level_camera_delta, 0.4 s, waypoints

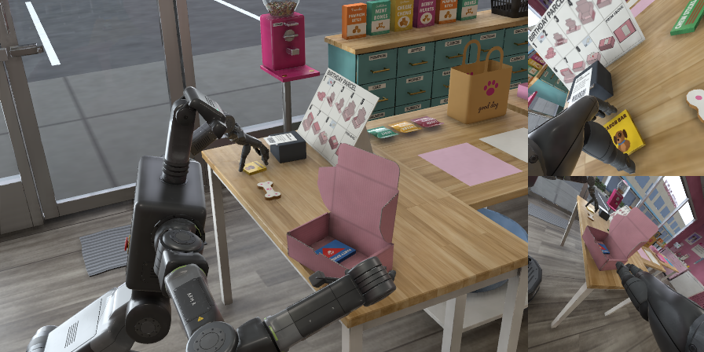R 173 835 1012, 4 98 17, 21 -18 96, 30, tips 55 104 74, 27 143 97, 5 153 102, -18 145 97, -40 123 85. L -89 957 2007, 0 100 0, -86 0 -51, 93, tips 15 9 124, 21 -98 127, 4 -102 125, -12 -103 122, -28 -99 105. Base. Camera 1738, -2 45 89, 100 5 0

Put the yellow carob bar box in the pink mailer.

R500500499500500500499t500500501i500500500m500501499r500500500 L501500499500500500501t500500500i500497499m500500500r500500500l499498498 B500500500
